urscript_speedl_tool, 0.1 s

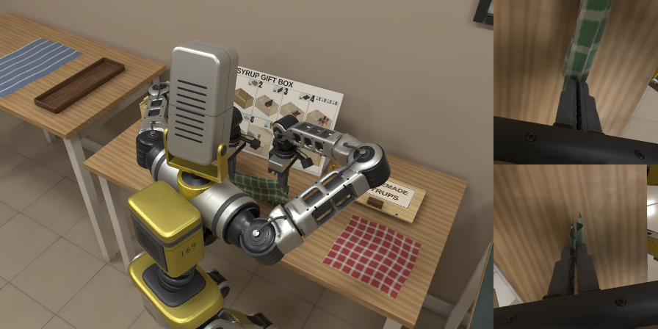R 108 994 1018, 0 100 0, -54 0 -84, 6. L -53 1038 1122, 0 100 0, -54 0 -84, 2. Base. Camera 1150, 0 67 74, 100 0 0

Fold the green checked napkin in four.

speedl(in_tool([-0.012, 0.000, 0.000, 0.00, 0.00, 0.00]), a=5) # right
rq_move(243) # right
speedl(in_tool([-0.012, -0.001, 0.000, 0.00, 0.00, 0.00]), a=5) # left
rq_move(244) # left
set_base([0.000, 0.000, 0.00])
